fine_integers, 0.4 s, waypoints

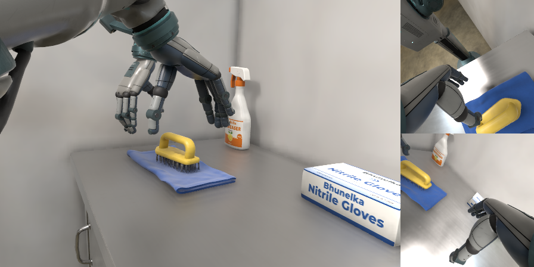R 536 -20 184, 0 1 -100, 97 25 1, 93, tips 15 -10 122, 21 103 119, 4 105 123, -12 106 119, -28 102 98. L 518 253 148, 40 13 -91, 86 28 42, 79, tips 15 -1 122, 21 -94 122, 4 -94 123, -13 -95 120, -28 -93 102. Camera 378 -497 276, 35 91 -21, 94 -35 3
53558,-2009,18437,-19176,-24853,-133,9310,1491,-1019,12228,2089,10298,11919,418,10504,12307,-1217,10599,11886,-2804,10181,9821,51839,25266,14792,16773,22977,5115,7872,1457,-66,12235,2150,-9434,12175,432,-9441,12309,-1261,-9504,12001,-2785,-9326,10228

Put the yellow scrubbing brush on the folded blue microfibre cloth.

53592,-1973,18437,-19175,-24857,-130,9310,1502,-1010,12232,2080,10268,11985,425,10526,12303,-1211,10605,11883,-2793,10185,9835,51660,25244,16123,16903,23156,4756,9310,1471,950,12160,2149,-10387,11862,435,-10479,12244,-1265,-10458,11984,-2806,-9956,9915
